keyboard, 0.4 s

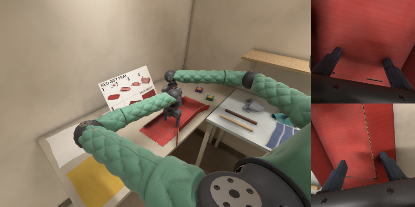R 169 638 903, 25 94 -22, -72 33 61, 66. L 126 686 757, 0 100 0, 76 0 -65, 85. Base. Camera 701, 2 58 82, 100 -3 0

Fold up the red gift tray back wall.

R> d1 f1 s1 x1
